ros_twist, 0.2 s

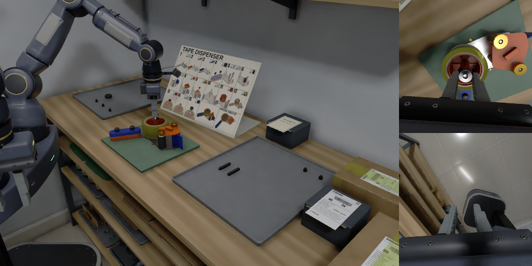R 336 -400 230, 0 0 -100, -94 -34 0, 30. L 501 244 108, -1 0 -100, 14 -99 0, 25. Base. Camera 664 -846 607, 0 88 -47, 100 0 0

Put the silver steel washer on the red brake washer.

right_twist: {linear: {x: 0.000, y: 0.000, z: 0.000}, angular: {x: 0.00, y: 0.00, z: 0.00}}
right_gripper: {position: 0.030}
left_twist: {linear: {x: -0.004, y: 0.002, z: -0.010}, angular: {x: 0.00, y: 0.00, z: 0.00}}
left_gripper: {position: 0.020}
cmd_vel: {linear: {x: 0.000, y: 0.000}, angular: {z: 0.00}}
